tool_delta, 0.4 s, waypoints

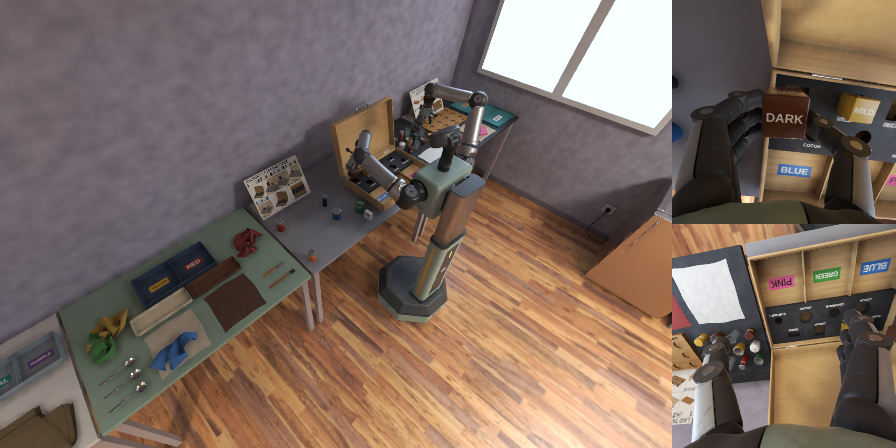R 585 1186 1892, 0 100 0, -79 0 -62, 126, tips 0 -75 145, 23 74 147, 0 74 147, -23 74 147. L 111 1435 1757, -17 97 16, 69 0 72, 45, tips 0 32 145, 23 -30 146, 0 -30 146, -23 -30 147. Base. Camera 1618, -1 76 65, 100 1 0

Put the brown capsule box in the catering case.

R500500500500500500500 L489532537498500507485t500487497i500507499m500507498r500507498 B500500500
